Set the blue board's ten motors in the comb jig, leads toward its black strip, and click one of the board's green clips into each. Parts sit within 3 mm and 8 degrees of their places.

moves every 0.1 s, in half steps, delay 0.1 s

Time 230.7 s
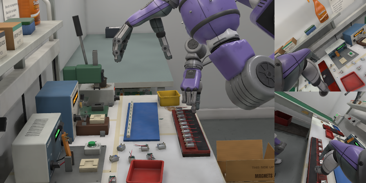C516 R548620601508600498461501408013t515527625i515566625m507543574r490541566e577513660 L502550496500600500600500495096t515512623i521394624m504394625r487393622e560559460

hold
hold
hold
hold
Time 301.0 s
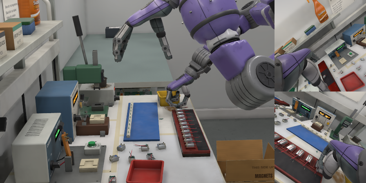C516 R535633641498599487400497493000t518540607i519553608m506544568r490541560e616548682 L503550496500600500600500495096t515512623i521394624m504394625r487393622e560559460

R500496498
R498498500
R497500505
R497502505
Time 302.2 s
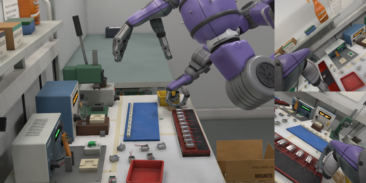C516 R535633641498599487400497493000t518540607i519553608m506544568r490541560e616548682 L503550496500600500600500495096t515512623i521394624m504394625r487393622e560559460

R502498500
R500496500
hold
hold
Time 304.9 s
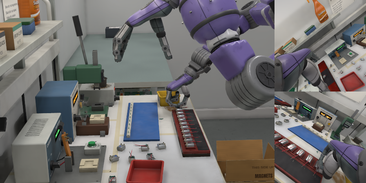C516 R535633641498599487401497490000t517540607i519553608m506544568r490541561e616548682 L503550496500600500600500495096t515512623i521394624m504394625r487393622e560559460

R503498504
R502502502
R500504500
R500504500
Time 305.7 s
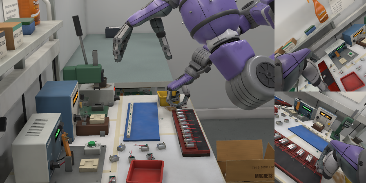C516 R535633642498599487401497490000t517540607i519552608m506544568r490541561e617548682 L503550496500600500600500495096t515512623i521394624m504394625r487393622e560559460

hold
hold
hold
R502498498
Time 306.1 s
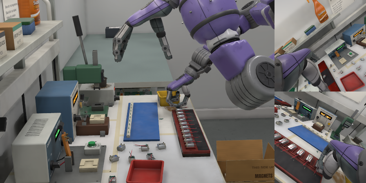C516 R535633641498599487401497490000t517540607i519552608m506544568r490541561e616548682 L503550496500600500600500495096t515512623i521394624m504394625r487393622e560559460

R502496498
R500496502
R499498504
R499502504
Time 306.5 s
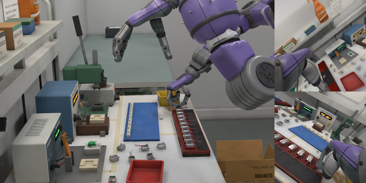C516 R536633641499599487401497490000t517540607i519552608m506544568r490541561e617548682 L503550496500600500600500495096t515512623i521394624m504394625r487393622e560559460

R500504502
R500504500
R500502500
hold
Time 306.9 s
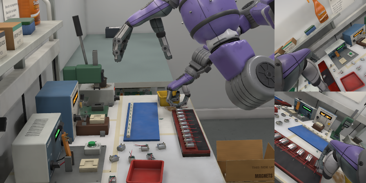C516 R535633642498599487401497490000t517540607i519552608m506544568r490541561e617548682 L503550496500600500600500495096t515512623i521394624m504394625r487393622e560559460

hold
R500502500
hold
R500504500
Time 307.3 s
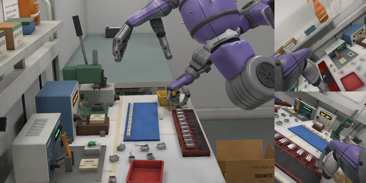C516 R535633642498599487401497490000t517540607i519552608m506544568r490541561e617548682 L503550496500600500600500495096t515512623i521394624m504394625r487393622e560559460

hold
hold
R500502498
R499502496
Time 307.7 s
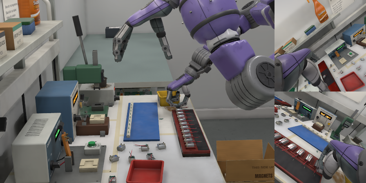C516 R535633642498599487401497490000t517540607i519552608m506544568r490541561e617548682 L503550496500600500600500495096t515512623i521394624m504394625r487393622e560559460

hold
hold
R502498500
R500496500
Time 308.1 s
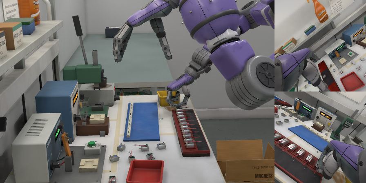C516 R535633641498599487401497490000t517540607i519552608m506544568r490541561e617548682 L503550496500600500600500495096t515512623i521394624m504394625r487393622e560559460

hold
R496498503
R496502503
R498504500
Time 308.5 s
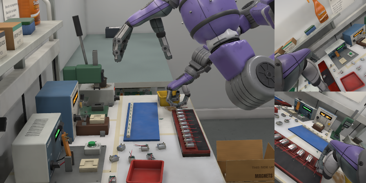C516 R535633641498599487401497490000t517540607i519552608m506544568r490541561e617548682 L503550496500600500600500495096t515512623i521394624m504394625r487393622e560559460

R500504500
hold
hold
R500502498
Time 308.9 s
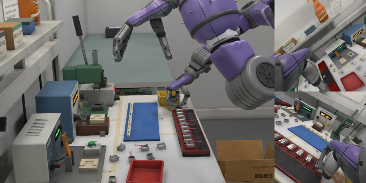C516 R535633642498599487401497490000t517540607i519552608m506544568r490541561e616548682 L503550496500600500600500495096t515512623i521394624m504394625r487393622e560559460

R499502496
hold
hold
hold
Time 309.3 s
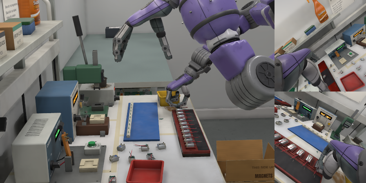C516 R535633641498599487401497490000t517540607i519552608m506544568r490541561e616548682 L503550496500600500600500495096t515512623i521394624m504394625r487393622e560559460

hold
R500498500
R500494500i501497498r500500499
R500490500
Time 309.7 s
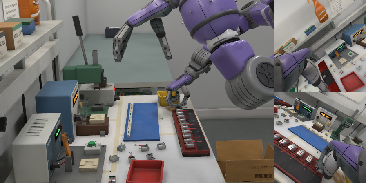C516 R535633641499599487401497490000t517540607i519552608m506544568r490541561e616548682 L503550496500600500600500495096t515512623i521394624m504394625r487393622e560559460

R500484502500502500500
R501478508500512502500
R500476514500520502500
R501476518500526500500r500500501
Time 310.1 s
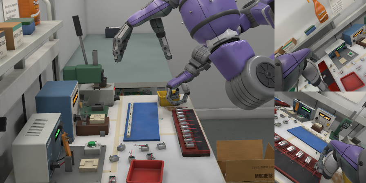C516 R535630642498599487400497493000t517540607i520552608m506544568r490541560e618547682 L503550496500600500600500495096t515512623i521394624m504394625r487393622e560559460

R501476516500526500500
R502492510500518500500
R501508504
R500514500
